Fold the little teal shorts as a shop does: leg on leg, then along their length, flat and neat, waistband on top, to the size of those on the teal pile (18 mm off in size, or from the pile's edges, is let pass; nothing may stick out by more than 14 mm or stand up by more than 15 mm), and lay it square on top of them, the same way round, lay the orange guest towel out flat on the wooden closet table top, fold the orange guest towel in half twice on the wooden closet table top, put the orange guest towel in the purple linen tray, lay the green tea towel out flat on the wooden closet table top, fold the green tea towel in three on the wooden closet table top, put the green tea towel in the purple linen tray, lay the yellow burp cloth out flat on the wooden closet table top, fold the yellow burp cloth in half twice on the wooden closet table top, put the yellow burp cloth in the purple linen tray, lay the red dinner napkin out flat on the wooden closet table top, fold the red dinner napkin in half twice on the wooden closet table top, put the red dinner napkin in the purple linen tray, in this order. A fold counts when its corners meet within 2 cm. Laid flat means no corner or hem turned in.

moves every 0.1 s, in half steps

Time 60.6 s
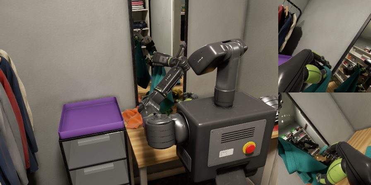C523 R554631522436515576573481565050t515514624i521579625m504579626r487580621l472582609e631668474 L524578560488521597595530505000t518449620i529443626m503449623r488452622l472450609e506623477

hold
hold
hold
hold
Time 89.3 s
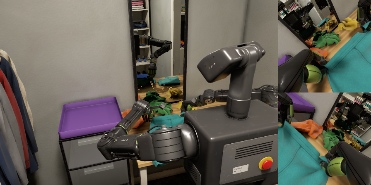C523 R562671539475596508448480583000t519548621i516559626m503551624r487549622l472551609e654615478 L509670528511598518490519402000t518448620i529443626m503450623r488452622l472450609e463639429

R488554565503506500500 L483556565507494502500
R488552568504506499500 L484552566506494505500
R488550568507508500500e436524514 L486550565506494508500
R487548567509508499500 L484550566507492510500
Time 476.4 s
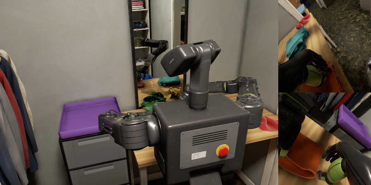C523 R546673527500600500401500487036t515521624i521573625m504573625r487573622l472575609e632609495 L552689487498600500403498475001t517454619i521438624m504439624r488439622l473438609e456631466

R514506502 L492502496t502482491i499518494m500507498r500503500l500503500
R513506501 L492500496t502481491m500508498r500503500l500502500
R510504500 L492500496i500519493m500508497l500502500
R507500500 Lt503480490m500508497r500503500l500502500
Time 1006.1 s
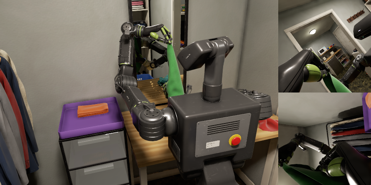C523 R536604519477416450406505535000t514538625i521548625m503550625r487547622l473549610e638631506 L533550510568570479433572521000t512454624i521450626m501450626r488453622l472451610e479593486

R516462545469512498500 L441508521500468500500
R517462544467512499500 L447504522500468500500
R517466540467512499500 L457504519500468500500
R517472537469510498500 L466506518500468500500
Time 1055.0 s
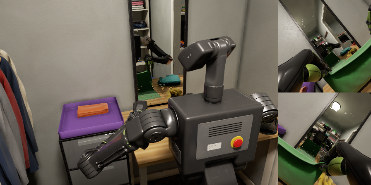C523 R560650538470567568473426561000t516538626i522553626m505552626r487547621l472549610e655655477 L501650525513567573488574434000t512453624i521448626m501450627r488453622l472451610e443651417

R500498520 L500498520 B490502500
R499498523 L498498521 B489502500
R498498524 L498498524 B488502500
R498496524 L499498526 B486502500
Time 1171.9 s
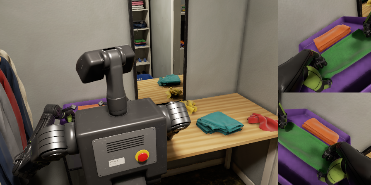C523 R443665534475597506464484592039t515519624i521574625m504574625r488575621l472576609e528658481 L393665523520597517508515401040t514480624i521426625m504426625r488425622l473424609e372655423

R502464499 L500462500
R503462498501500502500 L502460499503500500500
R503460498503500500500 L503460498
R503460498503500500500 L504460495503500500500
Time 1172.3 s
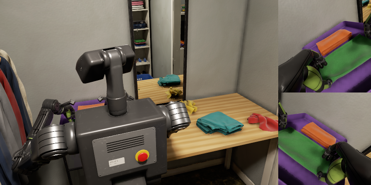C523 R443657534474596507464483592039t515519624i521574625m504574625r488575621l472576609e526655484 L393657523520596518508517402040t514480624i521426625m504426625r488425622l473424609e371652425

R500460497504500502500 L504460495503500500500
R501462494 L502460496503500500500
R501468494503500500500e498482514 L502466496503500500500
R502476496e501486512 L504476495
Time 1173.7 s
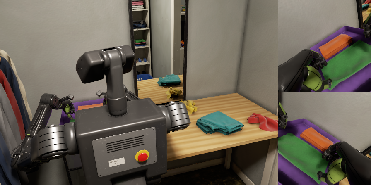C523 R443650533474596509464481591039t515519624i521574625m504574625r488575621l472576609e525651487 L393649522520596520508519402040t514480624i521426625m504426625r488425622l473424609e370649427

B499490499
B498479497
B498469496
B498459495
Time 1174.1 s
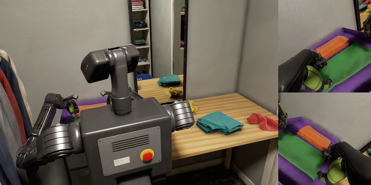C523 R451650535474596510465481592039t515519624i521574625m504574625r488575621l472576609e534651488 L401649524520596520507519402040t514480624i521426625m504426625r488425622l473424609e377649430

R507498500 B497450494
B496443493
B495439493
B495435492
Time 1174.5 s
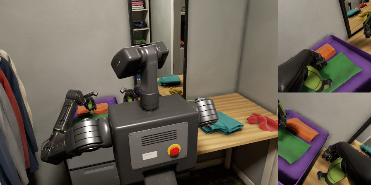C523 R478650541474596510466481592039t515519624i521574625m504574625r488575621l472576609e559651492 L427649531520596519505519402040t514480624i521426625m504426625r488425622l473424609e401649437

B495434492
B495434492
B495436492
B495440492
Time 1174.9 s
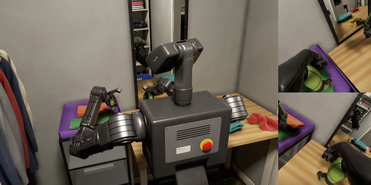C523 R509650546474596511469481593039t515519624i521574625m504574625r488575621l472576609e588651496 L459649538520596519503519402040t514480624i521426625m504426625r488425622l473424609e430649444

B496446493
B497453494
L496498498 B497462496
B498471497
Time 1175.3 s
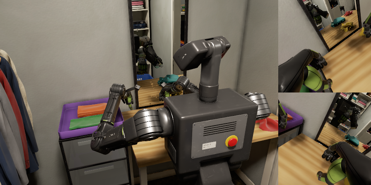C523 R533650550474596511470481594039t515519624i521574625m504574625r488575621l472576609e610651498 L482649543520596518501518402040t514480624i521426625m504426625r488425622l473424609e451649449

B499482498
hold
hold
hold
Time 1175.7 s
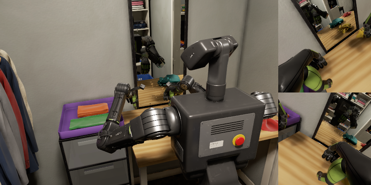C523 R537650551474596511471481594039t515519624i521574625m504574625r488575621l472576609e615651498 L486649543521596518501519402040t514480624i521426625m504426625r488425622l473424609e455649450

hold
hold
hold
R515502504500506503500
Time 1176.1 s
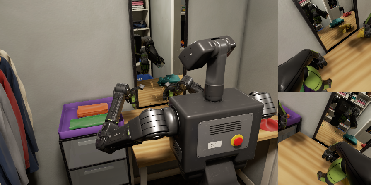C523 R537650551474596511471481594039t515519624i521574625m504574625r488575621l472576609e615651498 L486649543521596518501519402040t514480624i521426625m504426625r488425622l473424609e455649450

R523506511498514504500i500501500m500501500r500501500l500501500
R536510518498524504500
R547514523498530507500t500499500
R552516527498534507500
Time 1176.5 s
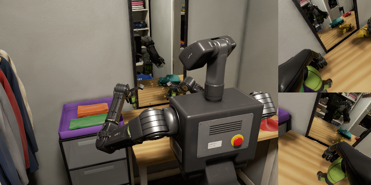C523 R543652555473595514487482597040t515519624i521575625m504575625r488575621l472577609e618654496 L486649543521596518501519402040t514480624i521426625m504426625r488425622l473424609e455649450

R553516528498534507500l500501500
R552518527496534508500
R552518527496534508500i500501500m500501500r500501500
R551516525498534507500
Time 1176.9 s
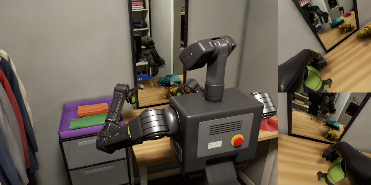C523 R554656561472594518513485598041t514519624i521575625m504575625r488576621l472578609e620657494 L486649543521596518501519402040t514480624i521426625m504426625r488425622l473424609e455649450

R549516526498534507500t501499500
R550516528498534507500
R552516527498532507500l500501500e508502497
R552516527498532507500e509500499
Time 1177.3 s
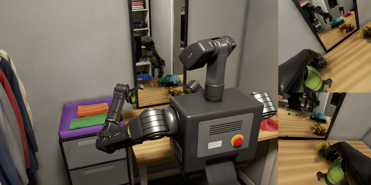C523 R565660567472593523537488592043t515518624i521576625m504576625r488576621l472578609e621658492 L486649543521596518501519402040t514480624i521426625m504426625r488425622l473424609e455649450

R553516525498534507500t500499500i500501500m500501500r500501500
R552514527498534507500
R551514529498534507500
R552514527498534507500
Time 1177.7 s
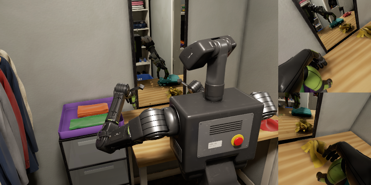C523 R576664574473592528560493580044t515517624i521576625m504577625r488577621l472579609e622658492 L486649543521596518501519402040t514480624i521426625m504426625r488425622l473424609e455649450

R553514525498534507500t500499500l500501500
R551514525498534507500
R548514525498532507500
R538512522498526507500
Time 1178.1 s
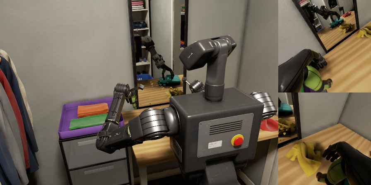C523 R587667580476592532578498563045t515517624i521577625m504577625r488577621l472580609e620658493 L486649543521596518501519402040t514480624i521426625m504426625r488425622l473424609e455649450

R528508514498520504500
R515504507
R506500501 L500498497
hold
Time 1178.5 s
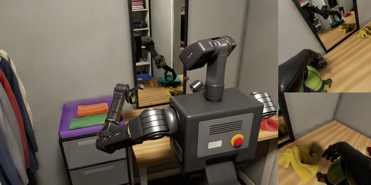C523 R590669582477591534583500556045t515517624i521577625m504577625r488577621l472580609e619657494 L486649543521596518501519402040t514480624i521426625m504426625r488425622l473424609e455649450

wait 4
R499498498
hold
R500496497
hold
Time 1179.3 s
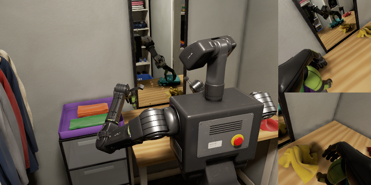C523 R590669582477591534583500556045t515517624i521577625m504577625r488577621l472580609e619657494 L486649543521596518501519402040t514480624i521426625m504426625r488425622l473424609e455649450

hold
R499506506500496500500
R497514517500492500500
R496520525499486498500
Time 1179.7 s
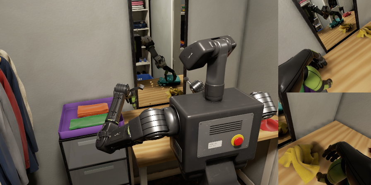C523 R590670584477592533581500558045t515517624i521577625m504577625r488577621l472580609e619657494 L486649543521596518501519402040t514480624i521426625m504426625r488425622l473424609e455649450

R492524530499482498500
R492526530497480500500e505486511
R493524525497480500500
R496522515499484498500
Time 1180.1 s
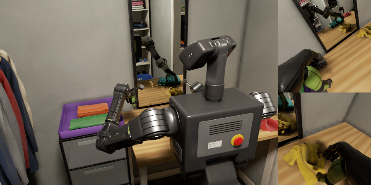C523 R588676590473592527572501569045t515517624i521577625m504577625r488577621l472580609e620654496 L486649543521596518501519402040t514480624i521426625m504426625r488425622l473424609e455649450

R494524509500488500500
R494526505500494500500
R492528503
R494526502
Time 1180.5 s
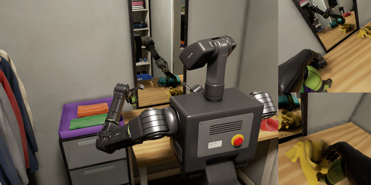C523 R586682592472593525568501573045t515517624i521577625m504577625r488577621l472580609e619655495 L486649543521596518501519402040t514480624i521426625m504426625r488425622l473424609e455649450

R496524501
R498520501
R500516503r500497500l500496500
R501510502t500505500i500498500m500499500r500495500l500494500
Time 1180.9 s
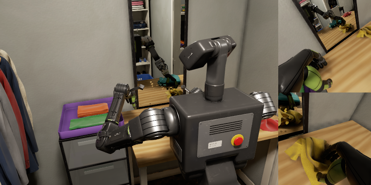C523 R585688593472593525568501573045t515517624i521577625m504577625r488576621l472578609e618655495 L486649543521596518501519402040t514480624i521426625m504426625r488425622l473424609e455649450

Rt500503500m500498500r500498500l500498500
R500500497t500506500i500497500r500497500l500497500
Rt500503500i500496500m500496500r500496500l500496500
Rt500504500i500496500m500496500
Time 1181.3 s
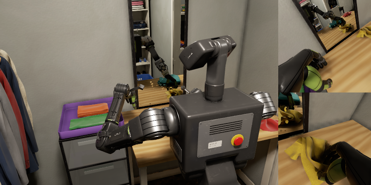C523 R585688593472593525568500573037t515522624i521573625m504574625r488572621l472574609e618656495 L486649543521596518501519402040t514480624i521426625m504426625r488425622l473424609e455649450

Rt500503500i500496500m500496500
Rt499500500i500501500m500501500r500497500l500498500
Rt500506499i500497500m500499500r500497500l500497500
Rt501513497i500494499m500497499r500497500
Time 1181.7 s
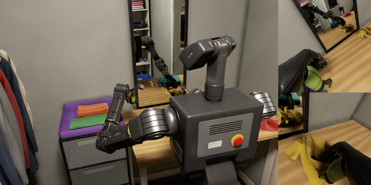C523 R585688593472593525568500573030t515526624i521570625m504572625r488567621l472569609e618656495 L486649543521596518501519402040t514480624i521426625m504426625r488425622l473424609e455649450

Rt502516496i500491498m500495499
Rt501513497i500492498m500495499r500498500l500498500
Rm500496500r500497500l500497500
Rt500504499i500496500m500496500r500497500l500496500
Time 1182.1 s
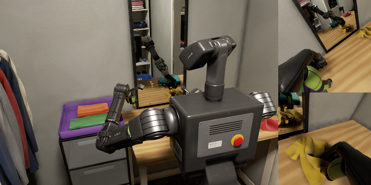C523 R585688593472593525568500573007t516541620i521561623m504566624r488564621l472567609e618656495 L486649543521596518501519402040t514480624i521426625m504426625r488425622l473424609e455649450

Rt500503500m500497500r500497500
Rt500503500i500497500m500497500r500497500l500497500
R502496499t500503500i500497500m500497500r500497500l500497500
R502494499t500504499i499496499m500497499r500496500l500496500
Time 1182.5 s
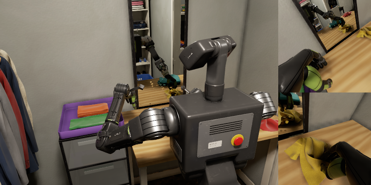C523 R585688593472593525568500573001t517544620i521558624m504562624r488561621l472563609e618656495 L486649543521596518501519402040t514480624i521426625m504426625r488425622l473424609e455649450

R500492497m500497499
R499480496t500504499i500496499m500497500r500497500l500497500
R499466496
R495450494t500505499i500495499
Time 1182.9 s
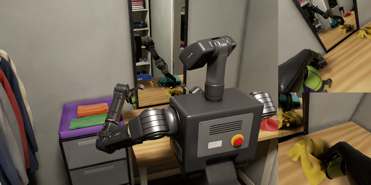C523 R585683593472593525569500573000t516544621i521558624m504559624r488557621l472559609e618655495 L486649543521596518501519402040t514480624i521426625m504426625r488425622l473424609e455649450

R492442493t500506498i500494498m500498499r500498500l500499500
R492446493m500497499l500498500
R497458492r500498500
R499476496i499493498
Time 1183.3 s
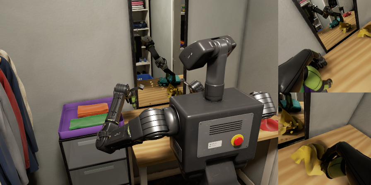C523 R583673591472593526568500573000t516544621i521558624m504559624r488555621l472557609e617653497 L486649543521596518501519402040t514480624i521426625m504426625r488425622l473424609e455649450

R502490499
Rt500507497
Rm500497499l500499500
Rr500499500
hold
Ri500493498
hold
R500490497501500502500 L500496497502498496500
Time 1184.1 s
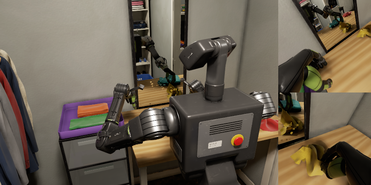C523 R583673592472593525568500573000t516544621i521557625m504558624r488554621l472556609e617652497 L486649543521596518501519402040t514480624i521426625m504426625r488425622l473424609e455649450

R500476497504500502500t501508497 L499494496503496490500
R498460497506498505500e509492506 L499494491507496482500
R495444496507498510500m501497499 L499492488511494475500
R494434495507498510500i499493497 L501492487510492470500
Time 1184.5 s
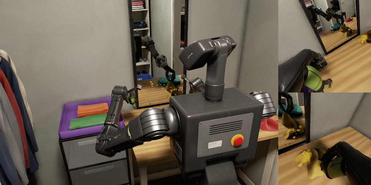C523 R582665591468590529568500573000t516544621i521557625m504558624r488554621l472556609e619651498 L486648542532592524507523403040t514480624i521426625m504426625r488425622l473424609e455652446

R489430495509496509500 L501492487512490469500
R486428495509496509500 L502494489512490469500
R484428492510496510500 L502494489512492469500
R484426492510498510500 L505492489512492469500
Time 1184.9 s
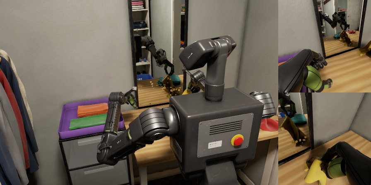C523 R579650591462586534566500575000t516544621i520558625m505558624r488554621l472556609e618649500 L487646540550580534519528406040t514480624i521426625m504426625r488425622l473424609e457659439

R486426491508498511500 L506494488512490469500
R485424489508496511500e496478515 L506494488512492469500m500499500l500499500
R482422486508496511500e496476515 L506496491512492472500
R479422481508496511500e493476515 L509496491510492473500t501501500
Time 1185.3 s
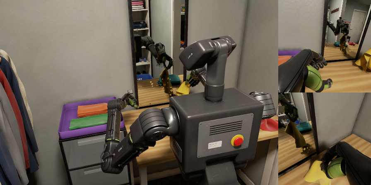C523 R575634589454580538564500577000t516544621i520557624m505557624r488554621l472556609e617644503 L488645539564563544532531410040t514480624i521426625m504425625r488425622l473423609e462666433

R473420477509494513500e502470516 L510494490510492473500
R469420475509494513500e500468517 L512496489508494474500i500499500r500499500
R466416473509496513500e490466517 L513496491509494476500
R462416471509494513500e487462517 L516496491511492475500t500501500m500499500l500499500
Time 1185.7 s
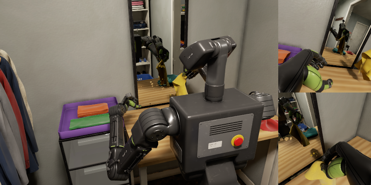C523 R568617584446573541561501579000t516544621i520557624m505557624r488554621l472556609e616638506 L491644537572547552542529414041t515481624i521425625m504425625r488424622l473423609e469672428

R460414470509494513500e499454518 L517496493510492473500
R463416470511496512500e495454516 L520498493510492473500i500499500r500499500
R464418472509496513500e493452518 L520498493511492475500
R464418472509494513500e495450516 L521494492511492475500t500501500l500499500
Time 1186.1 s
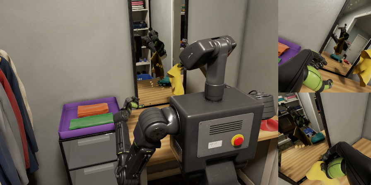C523 R559599578438564544558501581000t516544621i520557624m505557624r488554621l472556609e614628510 L494643536576527559553527420043t515482624i521424625m504424625r488424622l473422609e480677424

R471420474509494513500e501448514 L522494493508494474500
R474420474509494513500e500448510 L524492495510492473500
R473424477509494513500e494454509 L523494498512492472500e541512482
R472426476508494514500e499454508 L526496498512492469500e530512480
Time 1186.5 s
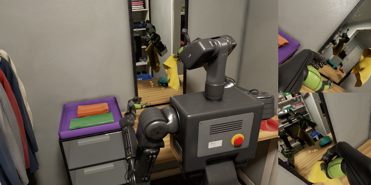C523 R552582573430555546555500583000t516544621i520557624m505557624r488554621l472556609e614617513 L499641536576507565562521425044t515483624i521424625m504424625r488423622l473421609e490681421

R474432474508494514500i500493498e496458505 L529498499512492469500e533512484
R477428472508494514500e495458504 L532494496512490469500e541508485
R476430473508492514500e500458503 L534496500512490469500e546508489
R477432475511494515500l500499500e496460501 L537496500514492468500e552508494
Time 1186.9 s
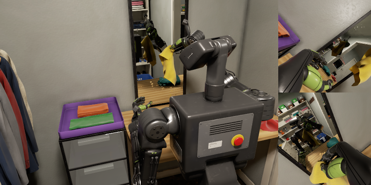C523 R546567568423545545551501586000t516544621i521557625m505557624r488554621l472556609e613607514 L505640536570484569571511431044t515483624i521424625m504424625r488423622l473421609e499683418

R477434475511494515500e498460501 L538496502512492469500e562506497
R478442477507494512500e500460500 L533496501510492473500
R484454482504496509500 L527494500509494479500e544500500
R491472487505498506500 L519498499505496486500e530504500
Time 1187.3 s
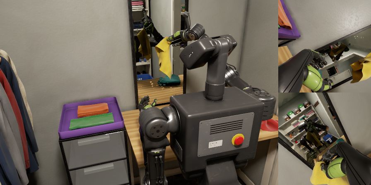C523 R541554564418535544548501588000t516544621i521557625m505557624r488554621l472555609e613600514 L512638537561465571576502435044t515483624i521424625m504424625r488423622l473421609e510683417

R495490494r500499500 Le514504502
R499492496 L500494497502500499500
hold
hold
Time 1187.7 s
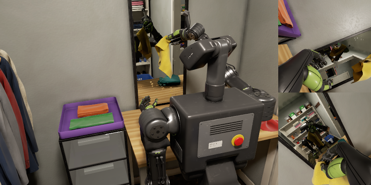C523 R541553563417534545547500588000t516544621i521557625m505557624r488553621l472555609e612599514 L513638537560462571577500436044t515483624i521424625m504424625r488423622l473421609e511683417

hold
hold
L500500497
hold
